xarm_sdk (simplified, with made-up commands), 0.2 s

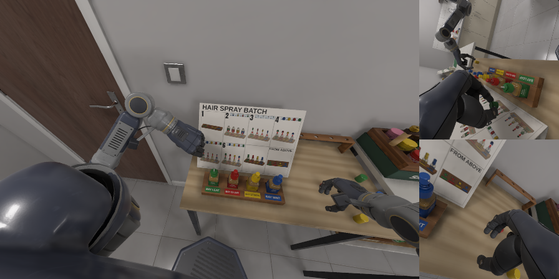R 415 -270 103, 0 0 -100, 99 10 0, 42, tips 15 18 124, 24 75 126, 6 75 125, -10 40 66, -21 39 60. L 367 188 188, 40 -19 -90, 32 95 -6, 3, tips 15 -35 124, 16 -59 126, 6 -45 63, -10 -42 56, -22 -42 51. Base. Camera 105 31 592, 62 26 -74, 39 -92 0
right.set_servo_cartesian([414.7, -270.4, 103.5, 179.8, 0.0, 96.0])
right.set_gripper_position(372)
right.move_thumb(14.8, 18.2, 124.2)
right.move_index(24.1, 75.1, 125.7)
right.move_middle(5.8, 75.2, 125.4)
right.move_ring(-9.9, 40.0, 66.2)
right.move_little(-21.1, 38.7, 60.0)
left.set_servo_cartesian([367.1, 187.7, 188.3, -176.2, 26.0, 163.0])
left.set_gripper_position(25)
left.move_thumb(15.0, -34.6, 124.1)
left.move_index(15.6, -59.5, 125.6)
left.move_middle(6.4, -45.3, 62.6)
left.move_ring(-10.4, -42.0, 56.2)
left.move_little(-21.9, -41.6, 51.2)
base.move(0.0, 0.0, 0.0)

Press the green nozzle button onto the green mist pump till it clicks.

right.set_servo_cartesian([414.5, -270.6, 103.2, 179.7, -0.1, 96.0])
right.set_gripper_position(375)
right.move_thumb(15.4, 18.5, 124.8)
right.move_index(24.1, 75.3, 125.8)
right.move_middle(5.8, 75.4, 125.4)
right.move_ring(-9.9, 40.1, 65.6)
right.move_little(-20.8, 38.6, 60.0)
left.set_servo_cartesian([358.7, 142.3, 179.0, -175.8, 26.3, 162.8])
left.set_gripper_position(4)
left.move_thumb(15.8, -43.7, 121.6)
left.move_index(16.4, -51.0, 122.9)
left.move_middle(6.3, -45.2, 62.5)
left.move_ring(-10.6, -42.2, 56.2)
left.move_little(-21.5, -41.6, 51.0)
base.move(0.1, -0.1, 0.0)
